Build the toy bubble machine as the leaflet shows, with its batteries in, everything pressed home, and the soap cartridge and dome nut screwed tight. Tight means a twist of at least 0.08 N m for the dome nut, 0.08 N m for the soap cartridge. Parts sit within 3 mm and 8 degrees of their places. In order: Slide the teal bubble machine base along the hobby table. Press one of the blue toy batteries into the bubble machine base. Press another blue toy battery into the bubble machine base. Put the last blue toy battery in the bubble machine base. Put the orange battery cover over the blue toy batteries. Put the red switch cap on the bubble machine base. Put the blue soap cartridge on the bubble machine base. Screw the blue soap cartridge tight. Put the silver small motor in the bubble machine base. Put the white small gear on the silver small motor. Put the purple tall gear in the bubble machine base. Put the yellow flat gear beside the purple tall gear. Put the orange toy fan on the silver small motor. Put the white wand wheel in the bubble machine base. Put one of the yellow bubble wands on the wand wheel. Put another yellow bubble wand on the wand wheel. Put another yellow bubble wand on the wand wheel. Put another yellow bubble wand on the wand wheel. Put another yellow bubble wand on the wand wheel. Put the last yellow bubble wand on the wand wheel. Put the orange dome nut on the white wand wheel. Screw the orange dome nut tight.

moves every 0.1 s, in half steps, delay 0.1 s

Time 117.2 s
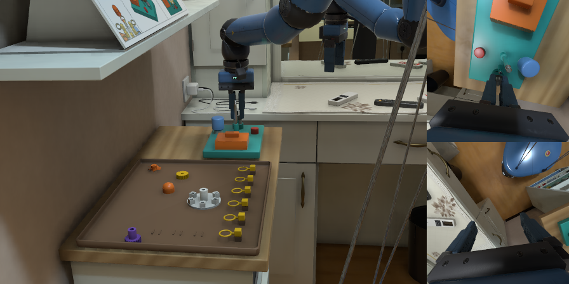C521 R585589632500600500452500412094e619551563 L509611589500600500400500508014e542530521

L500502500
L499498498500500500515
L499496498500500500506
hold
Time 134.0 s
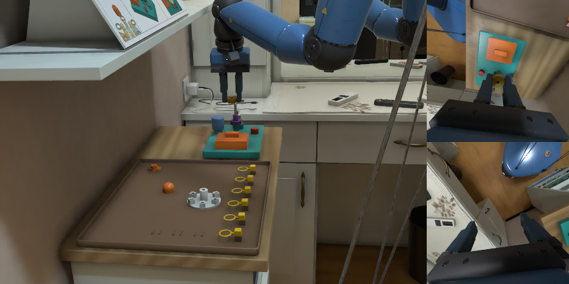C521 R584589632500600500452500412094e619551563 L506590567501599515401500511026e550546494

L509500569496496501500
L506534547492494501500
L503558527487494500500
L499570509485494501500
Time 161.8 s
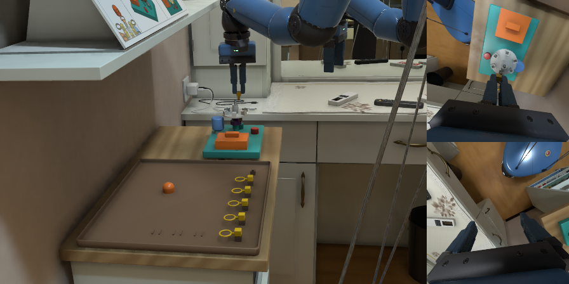C521 R584589632500600500452500412094e619551563 L510592584501600503401501510011e546537511

L498516501
hold
hold
hold
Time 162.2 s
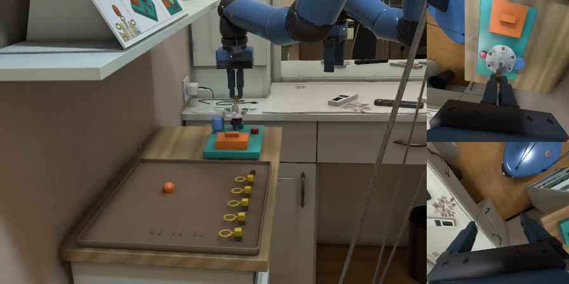C521 R584589632500600500452500412094e619551563 L509595585501600504401500515011e545537512

hold
hold
hold
L501504497500498500500
L501508497498498501500
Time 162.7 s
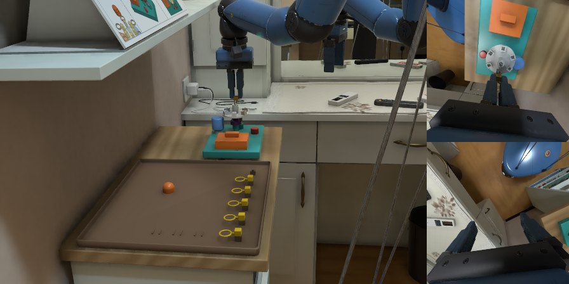C521 R584589632500600500452500412094e619551563 L508595585501600504401500515011e545537512

L499512498
L500512500
L500512500
L502512499
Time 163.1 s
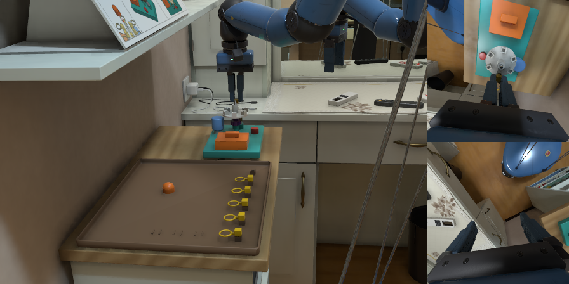C521 R584589632500600500452500412094e619551563 L509598585501600503401500514011e545536512

L500510500
L499510498
L499508498
hold
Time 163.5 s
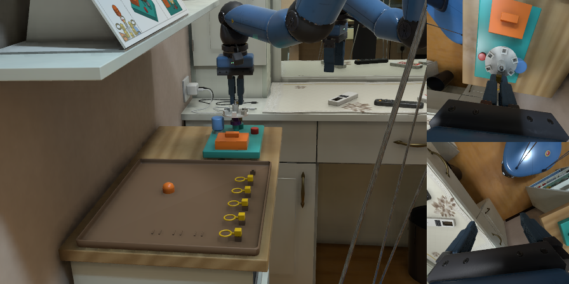C521 R584589632500600500452500412094e619551563 L509600585501600503401500514011e545536513

hold
L500504500
L500500500499500498514
L500500500500500500504
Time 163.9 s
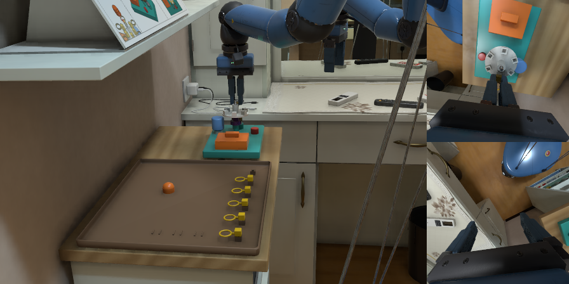C521 R584589632500600500452500412094e619551563 L509600585501600503401501514011e545536513

hold
hold
hold
hold
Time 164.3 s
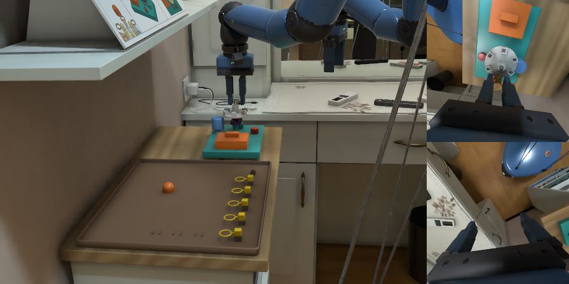C521 R584589632500600500452500412094e619551563 L509600585500600503401500514016e545536512

L500496500
L501484497
L502470493500502500512
L501464478500512500500
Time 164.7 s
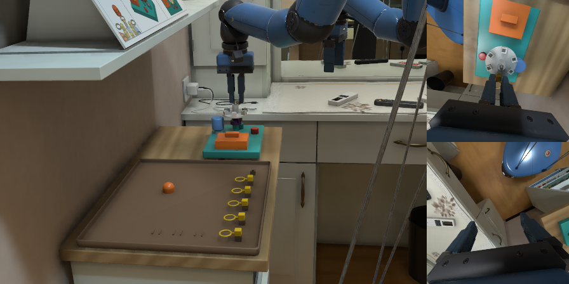C521 R584589632500600500452500412094e619551563 L509596584500600503401500514015e546537512

L502466457500524500500
L502482427500540500500
L500498404500552500500
L501514387498562501500
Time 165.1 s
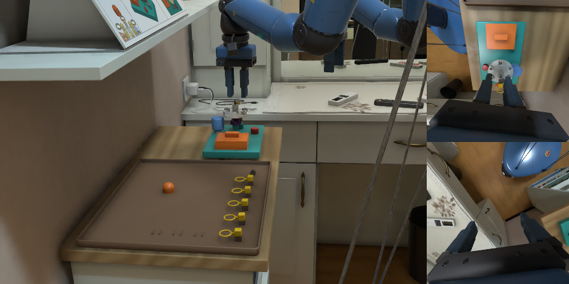C521 R584589632500600500452500412094e619551563 L509592570501600503409500541027e549543500

L501524381498566501500
L503530380498568501500
L502534385498568501500
L503536387498568501500
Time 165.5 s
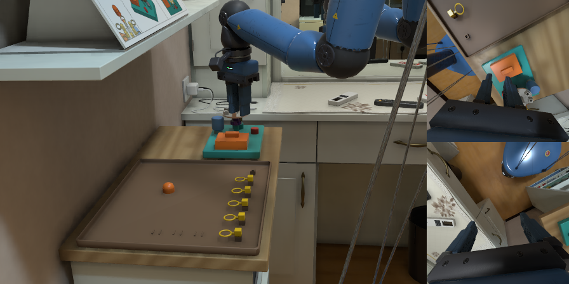C521 R584589632500600500452500412094e619551563 L509598544502600502441499581027e558550481

L504538384499568503500
L506542384499566503500
L505544388499564503500
L504542401499558503500
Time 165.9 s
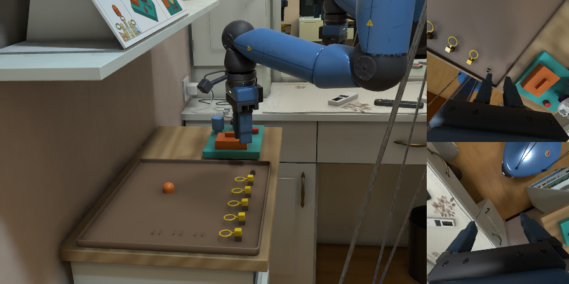C521 R584589632500600500452500412094e619551563 L510606522501600501481499598027e567551469

L504538416499548503500
L503530442499534503500
L501524466498520501500
L501514485498510501500
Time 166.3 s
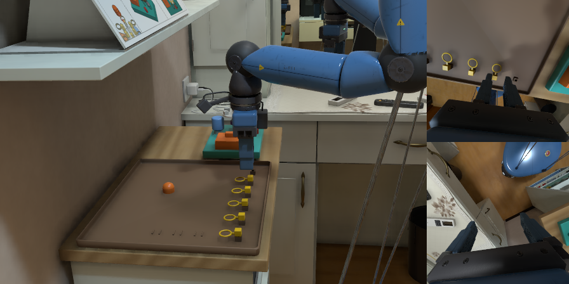C521 R584589632500600500452500412094e619551563 L511614506500600501513499599027e578551462

hold
hold
hold
hold
L499508503
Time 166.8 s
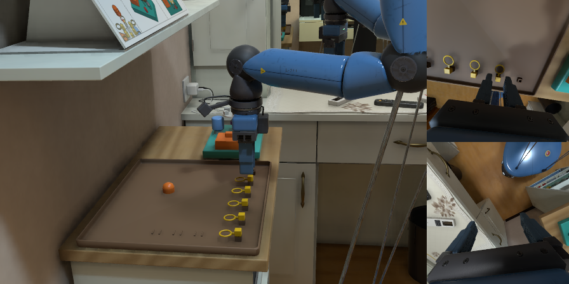C521 R584589632500600500452500412094e619551563 L511615505500600500515500599027e579550462

L499518503
L499522503
L501520504500500500473
hold
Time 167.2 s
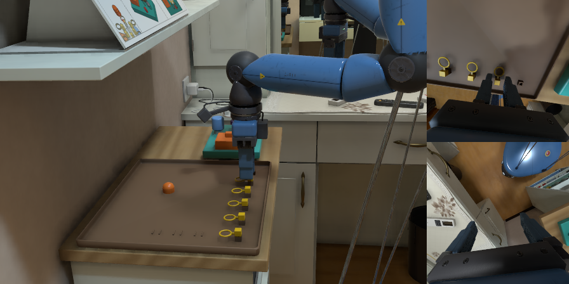C521 R584589632500600500452500412094e619551563 L511619505500600500515500599027e578550462

L500502500
hold
hold
hold
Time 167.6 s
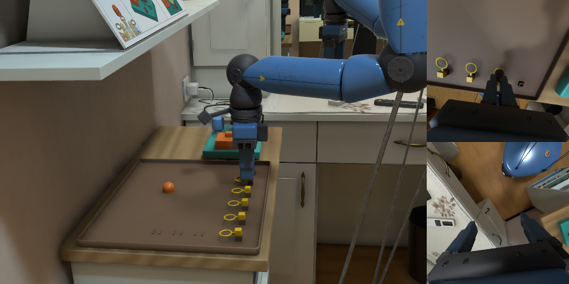C521 R584589632500600500452500412094e619551563 L511619505500600500515500599011e578551462

L500498500
L502486499
L501472504500496500500
L499464522500482500500
